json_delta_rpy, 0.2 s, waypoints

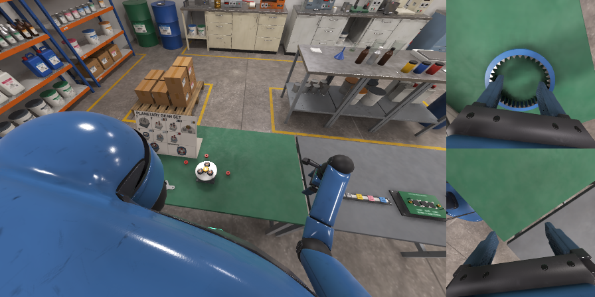R 561 -170 210, 6 6 -100, 100 -2 6, 94. L 173 718 28, 0 0 -100, -96 29 0, 66. Base. Camera 92 39 907, 50 31 -81, 53 -85 0

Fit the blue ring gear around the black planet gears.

{"right": {"position": {"x": 0.1, "y": -0.5, "z": -0.5}, "rotation": {"roll": 0.3, "pitch": 0.2, "yaw": 0.3}}, "left": {"position": {"x": 0.4, "y": -0.4, "z": 0.3}, "rotation": {"roll": 0.1, "pitch": -0.1, "yaw": -0.5}, "grip": 1.00}, "base": {"forward": 0.5, "left": -0.2, "turn_left": 0.0}}
